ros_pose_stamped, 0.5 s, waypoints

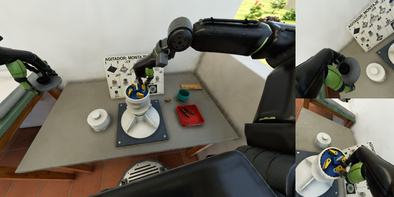R 420 -86 293, 0 0 -100, 59 81 1, 0, tips 15 36 124, 16 55 126, 7 44 66, -10 41 59, -22 40 54. L 435 257 360, 0 -1 -100, -98 17 0, 80, tips 15 -3 124, 20 -99 126, 4 -97 126, -12 -94 121, -28 -95 107. Camera 96 -19 582, 62 -16 -77, -25 -97 0
right_pose: {position: {x: 0.4203, y: -0.0857, z: 0.2928}, orientation: {x: 0.307, y: 0.952, z: 0.003, w: 0.001}}
right_gripper: {position: 0.0000}
right_thumb: {thumb_x: 0.0152, thumb_y: 0.0362, thumb_z: 0.1237}
right_index: {index_x: 0.0165, index_y: 0.0548, index_z: 0.1258}
right_middle: {middle_x: 0.0067, middle_y: 0.0440, middle_z: 0.0663}
right_ring: {ring_x: -0.0099, ring_y: 0.0406, ring_z: 0.0592}
right_little: {little_x: -0.0216, little_y: 0.0404, little_z: 0.0536}
left_pose: {position: {x: 0.4352, y: 0.2573, z: 0.3601}, orientation: {x: 0.643, y: -0.766, z: 0.002, w: 0.002}}
left_gripper: {position: 0.0799}
left_thumb: {thumb_x: 0.0149, thumb_y: -0.0027, thumb_z: 0.1245}
left_index: {index_x: 0.0200, index_y: -0.0986, index_z: 0.1264}
left_middle: {middle_x: 0.0039, middle_y: -0.0967, middle_z: 0.1255}
left_ring: {ring_x: -0.0124, ring_y: -0.0937, ring_z: 0.1215}
left_little: {little_x: -0.0281, little_y: -0.0949, little_z: 0.1071}

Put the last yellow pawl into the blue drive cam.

right_pose: {position: {x: 0.4209, y: -0.0860, z: 0.2806}, orientation: {x: 0.307, y: 0.952, z: 0.002, w: 0.000}}
right_thumb: {thumb_x: 0.0163, thumb_y: 0.0462, thumb_z: 0.1203}
right_index: {index_x: 0.0182, index_y: 0.0439, index_z: 0.1216}
right_middle: {middle_x: 0.0067, middle_y: 0.0450, middle_z: 0.0630}
right_ring: {ring_x: -0.0097, ring_y: 0.0421, ring_z: 0.0559}
right_little: {little_x: -0.0213, little_y: 0.0418, little_z: 0.0506}
left_pose: {position: {x: 0.4351, y: 0.2572, z: 0.3603}, orientation: {x: 0.643, y: -0.766, z: 0.001, w: 0.002}}
left_gripper: {position: 0.0653}
left_thumb: {thumb_x: 0.0148, thumb_y: -0.0237, thumb_z: 0.1237}
left_index: {index_x: 0.0193, index_y: -0.0896, index_z: 0.1285}
left_middle: {middle_x: 0.0046, middle_y: -0.0857, middle_z: 0.1255}
left_ring: {ring_x: -0.0124, ring_y: -0.0935, ring_z: 0.1215}
left_little: {little_x: -0.0281, little_y: -0.0958, little_z: 0.1072}
